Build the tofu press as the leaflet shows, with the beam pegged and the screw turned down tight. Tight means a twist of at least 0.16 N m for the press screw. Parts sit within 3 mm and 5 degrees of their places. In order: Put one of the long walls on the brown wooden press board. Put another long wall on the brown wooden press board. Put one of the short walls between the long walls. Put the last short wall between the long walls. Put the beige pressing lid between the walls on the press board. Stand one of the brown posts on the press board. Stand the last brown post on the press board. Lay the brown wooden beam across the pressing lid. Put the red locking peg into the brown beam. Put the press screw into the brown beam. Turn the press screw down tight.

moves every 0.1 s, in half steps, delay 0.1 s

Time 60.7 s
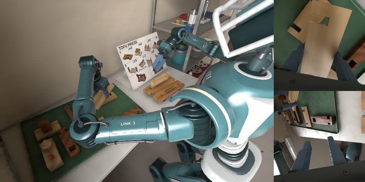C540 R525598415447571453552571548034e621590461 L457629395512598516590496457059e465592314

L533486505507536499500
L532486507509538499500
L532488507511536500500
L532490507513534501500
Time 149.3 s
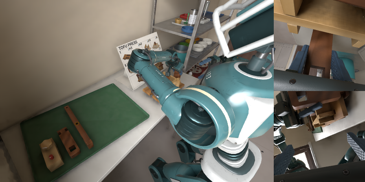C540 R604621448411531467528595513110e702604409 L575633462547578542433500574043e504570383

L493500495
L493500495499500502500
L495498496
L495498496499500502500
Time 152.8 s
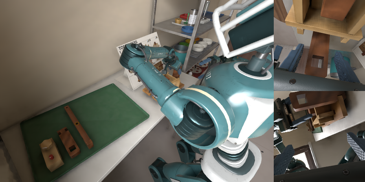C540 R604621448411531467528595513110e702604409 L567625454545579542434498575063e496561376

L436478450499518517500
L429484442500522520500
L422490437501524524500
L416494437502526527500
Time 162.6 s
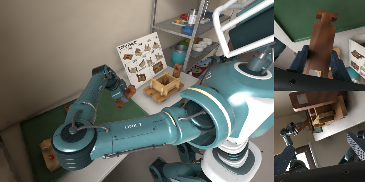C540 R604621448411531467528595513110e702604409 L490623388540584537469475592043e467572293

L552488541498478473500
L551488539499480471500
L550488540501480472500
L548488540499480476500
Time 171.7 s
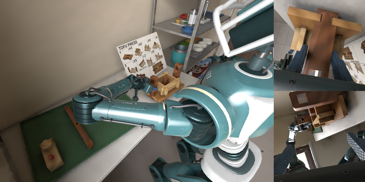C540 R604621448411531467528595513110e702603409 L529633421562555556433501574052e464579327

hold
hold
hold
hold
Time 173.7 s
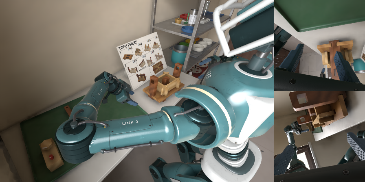C540 R604621448411531467528595513110e702603409 L498629387559576529476482595064e466577298

L451510441501532524500
L449510440503532525500
L447510439503532525500
L446510443501532524500
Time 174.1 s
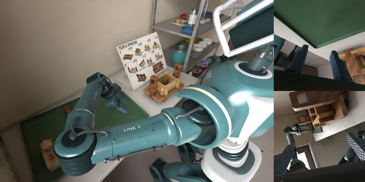C540 R604621448411531467528595513110e702603409 L488631374550585517503478598046e468577291

L447510445501530524500
L447510445502530522500
L447510445502532522500
L445510445501532524500
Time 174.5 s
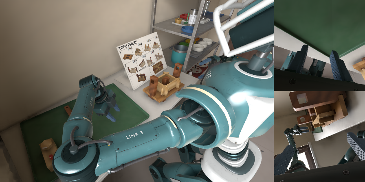C540 R604621448411531467528595513110e702603409 L475633360536593507532480593046e471577283

L445508445503532525500
L446506443503530525500
L446508443502530522500
L445510445502530522500
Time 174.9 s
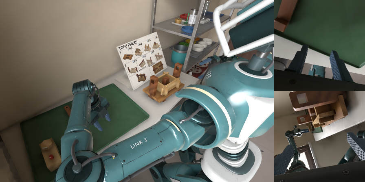C540 R604621448411531467528595513110e702603409 L463635348520598502556487582046e475578275

L444510446501532524500e524512464
L445508449501530524500e524514464
L455504457500526520500e526512470
L468502467501518513500e521506476
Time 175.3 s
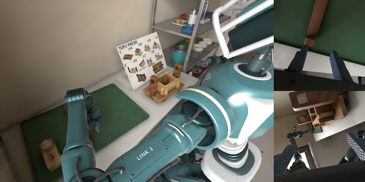C540 R604621448411531467528595514110e702604409 L453636338505600500572496569046e479580269

L484502482501510509500e512504488
Le506502496
L498500499
hold
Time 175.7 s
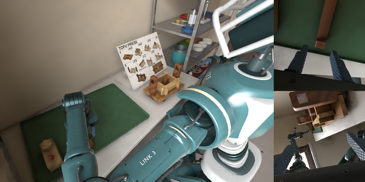C540 R604621448411531467528595513110e702604409 L450637335500600501577500564046e482581266

L500502500
L501512503
L503524503501500498500
L503536503499500497500
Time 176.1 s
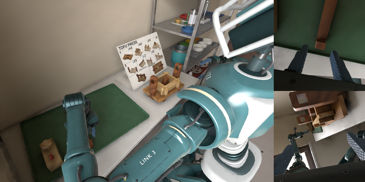C540 R604621448411531467528595513110e702604409 L450638335500600501576499565046e482581266

L503544503
L502544501
L501540498
L498534499
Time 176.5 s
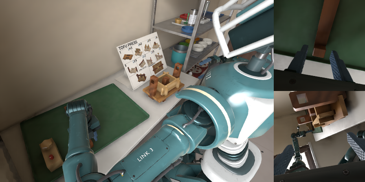C540 R604621448411531467528595513110e702604409 L451647335501600500576499565046e481581267

L498530499
L500522500
L500514500
L500508500
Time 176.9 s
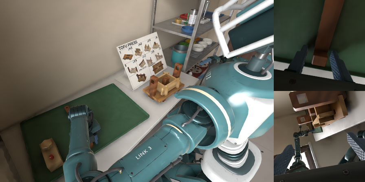C540 R604621448411531467528595513110e702604409 L451653335501600500576499564046e480581268

hold
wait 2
L500500500500500500460
L500500500500500500460
L500500500500500500460
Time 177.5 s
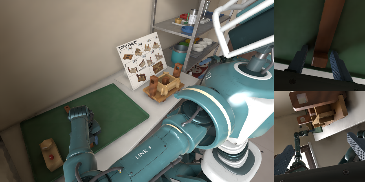C540 R604621448411531467528595513110e702604409 L451654335501600500576499565045e480581268

L500500500500500500464
hold
hold
hold
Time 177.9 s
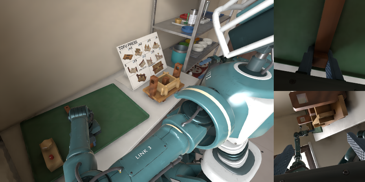C540 R604621448411531467528595513110e702604409 L451654335501600500576499565023e480581268

hold
L500496500
L500490500
L500486500
L500482500
L500480500
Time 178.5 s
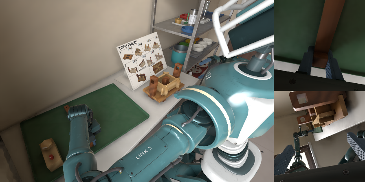C540 R604621448411531467528595513110e702604409 L451652335502600499576499565023e480581268

L500480500
L499482502502500501500
L499486502
hold
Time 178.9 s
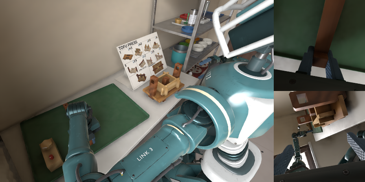C540 R604621448411531467528595513110e702604409 L451648335502600500576499565023e481581267

hold
hold
L499490502
R499500497 L499480502
R499502497500498500500 L501470503502502501500
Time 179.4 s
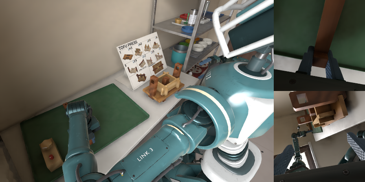C540 R604621448411531467528595513110e702604409 L450647335502600500576499565023e481581267

L502466501502506501500
R500500500500498500500 L500472504502510501500
R499500497 L501480509502514501500
R499500497500498500500 L503488514502516501500
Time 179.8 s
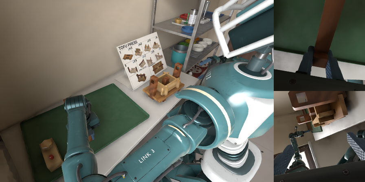C540 R604621448411531466528595514110e702604409 L451641336501600501579498561023e481581267

L505494515502520501500
R501500498500498500500e498506499 L505496515502522501500
R499500497e496510500 L505494515502522501500
Re497504501 L504494517502522501500
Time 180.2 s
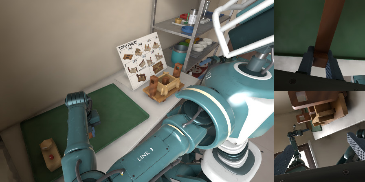C540 R603621447412531465528595514110e702604410 L451639339501600501587498549023e480580268

R499500497500498500500 L504494517502522501500
L502494516502522501500
R500500500500498500500 L503494514502522501500
R501500498 L503494514502522501500
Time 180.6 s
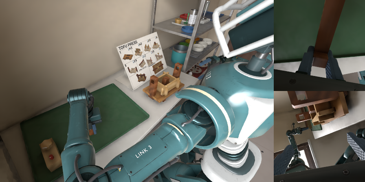C540 R603621447412531464528595514110e702604410 L452638342502600501594498534023e478580271

R499500497500498500500 L503494514502522501500
L503494514503522499500
R501500498500498500500 L503494514503522499500
R501500498e498508499 L505494515502522501500
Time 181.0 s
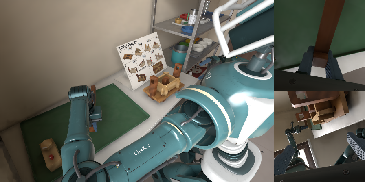C540 R603621447413531463528595515110e702604410 L453637345502600502598498518023e477579273

R499500497500498500500 L505494515502522501500
L505494515502522501500
R499498497 L503494514503522499500
R499500497500498500500 L505494515503522499500
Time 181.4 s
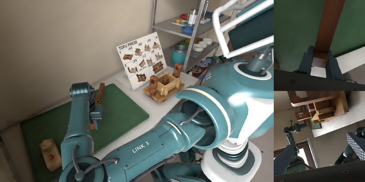C540 R603621446413531462528595515110e701605411 L454635348502600502600498501023e475579275

L504494517503522499500
R500500500500498500500 L504494517502522501500
L502494516502522501500
R501498498502498501500 L502494516503522499500e495492513
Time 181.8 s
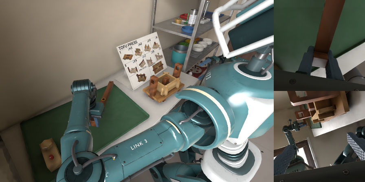C540 R603621446414531461527595515110e701605411 L454634352503600503599498484023e474579277

Re496508498 L503494514503522499500e495490511
R501500498500498500500 L503494514504522502500
R501502498 L503494514504522502500
R499500497 L503494514503522499500
